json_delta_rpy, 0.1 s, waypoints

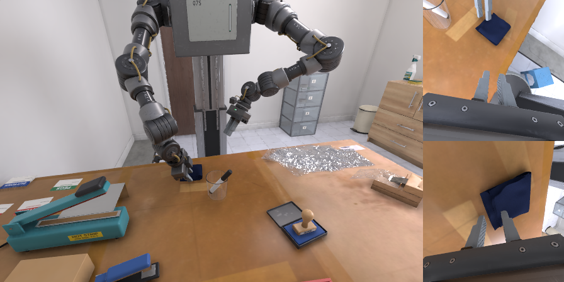R 449 -164 30, -37 30 -88, -91 8 41, 30. L 312 29 146, 18 -55 -82, -93 -36 4, 16. Camera 1096 -142 518, -88 10 -46, 14 99 -4

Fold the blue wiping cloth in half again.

{"right": {"position": {"x": 13.7, "y": -2.3, "z": 28.9}, "rotation": {"roll": -0.6, "pitch": -8.1, "yaw": 0.9}}, "left": {"position": {"x": -0.3, "y": -0.4, "z": 0.7}}}
